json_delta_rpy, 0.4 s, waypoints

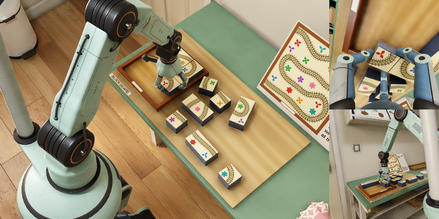R 415 105 56, -1 0 -100, 100 0 -1, 60, tips 0 -35 146, 34 20 146, -35 19 147. Base. Camera -105 -651 1345, 28 45 -85, 78 -62 -7

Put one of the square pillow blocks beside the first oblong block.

{"arm": {"position": {"x": 0.2, "y": -0.2, "z": -0.2}, "grip": 0.57, "thumb": {"thumb_x": 0.0, "thumb_y": -11.9, "thumb_z": 0.0}, "index": {"index_x": 8.4, "index_y": 5.4, "index_z": 0.0}, "middle": {"middle_x": -7.7, "middle_y": 5.3, "middle_z": -0.5}}, "base": {"forward": -0.2, "left": 0.1, "turn_left": 0.0}}
